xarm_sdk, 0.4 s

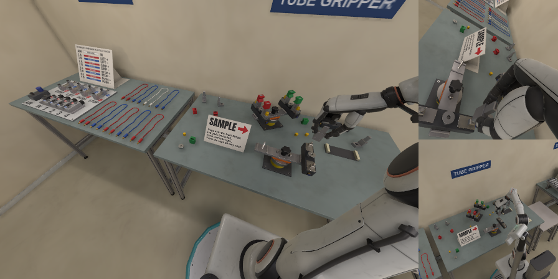R 564 -99 224, 0 1 -100, 29 96 1, 12, tips 22 43 176, 22 88 178, 9 64 89, -14 61 79, -31 59 72. Base. Camera 14 185 643, 61 25 -76, 38 -93 0
arm.set_servo_cartesian([564.2, -99.4, 223.8, 179.2, 0.0, 163.2])
arm.set_gripper_position(75)
arm.move_thumb(21.8, 42.9, 176.5)
arm.move_index(21.8, 88.2, 178.1)
arm.move_middle(9.5, 64.3, 88.8)
arm.move_ring(-14.2, 61.1, 79.4)
arm.move_little(-31.0, 59.2, 72.0)
base.move(0.0, 0.0, 0.0)

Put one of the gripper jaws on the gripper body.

arm.set_servo_cartesian([551.2, -103.2, 212.7, 179.3, -1.4, 178.7])
arm.set_gripper_position(0)
arm.move_thumb(23.4, 61.1, 171.5)
arm.move_index(24.9, 70.9, 173.1)
arm.move_middle(9.4, 64.4, 88.7)
arm.move_ring(-14.4, 61.5, 79.0)
arm.move_little(-30.4, 59.2, 72.1)
base.move(0.0, -0.2, 0.0)
